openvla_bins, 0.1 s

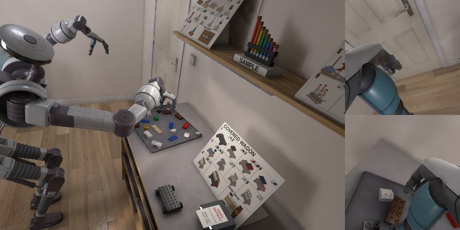R -38 -53 1605, -12 84 53, 94 -8 33, 50, tips 21 10 153, 21 106 155, 9 54 93. L -606 -513 1693, -11 84 53, -78 26 -57, 119, tips 21 14 152, 30 -130 154, 6 -130 154. Camera 866, 11 -84 -53

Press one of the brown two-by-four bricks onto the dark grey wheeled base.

128 129 129 128 128 128 107 128 128 128 128 128 128 128 128 128 128 128 128 128 128 128 255 128 128 128 128 128 128 128 128 128
